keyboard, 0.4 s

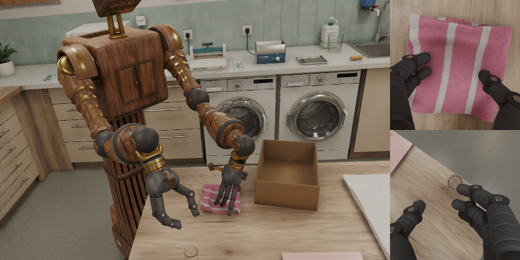R -100 611 652, 30 85 -43, -82 0 -58, 41, tips 0 -56 145, 23 12 147, 0 3 143, -23 11 147. L 35 809 981, -37 93 2, 9 1 100, 72, tips 0 46 145, 23 -44 147, 0 -44 146, -23 -103 129. Camera 827, -4 47 88, 100 9 0

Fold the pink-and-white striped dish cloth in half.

R> x1 L> x41 thumb 0 -28 0 index 0 20 1 middle 0 18 1 ring 0 -1 -1
